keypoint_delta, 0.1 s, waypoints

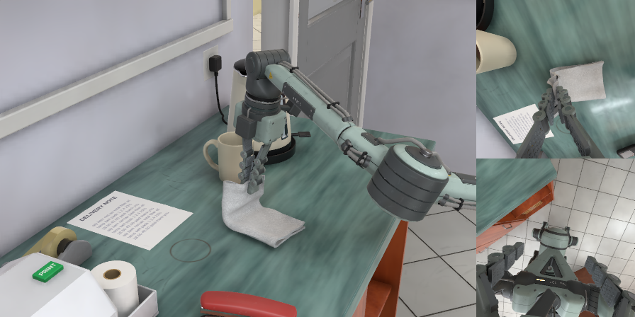R 610 355 1165, 0 100 0, 95 0 30, 116. L 19 535 1008, -12 99 10, 74 16 -65, 6. Camera 614, 0 43 90, 100 1 0

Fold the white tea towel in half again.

R500500500500501499500501499 L545501453467492532476487524
